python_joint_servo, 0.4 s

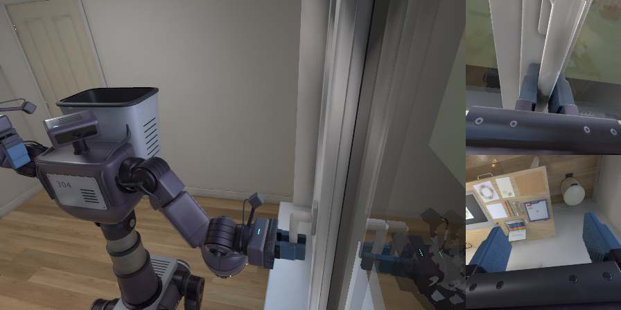R joints 131 43 -68 102 -42 97 -85, 319 46 1516, 0 0 -100, 0 100 0, 94. L joints 8 37 49 124 147 81 26, 294 735 1335, 1 100 0, 100 -1 -1, 17. Torso joints 332. Camera 710 730 1781, -84 -25 -47, -25 97 -7
right.servo_j([2.293, 0.746, -1.180, 1.778, -0.734, 1.701, -1.478])
right.gripper.move(0.094)
left.servo_j([0.136, 0.650, 0.855, 2.163, 2.558, 1.422, 0.460])
left.gripper.move(0.017)
torso.move(0.332)

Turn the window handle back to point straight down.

right.servo_j([2.296, 0.746, -1.178, 1.781, -0.732, 1.700, -1.473])
left.servo_j([0.125, 0.653, 0.854, 2.165, 2.545, 1.429, 0.438])
left.gripper.move(0.050)
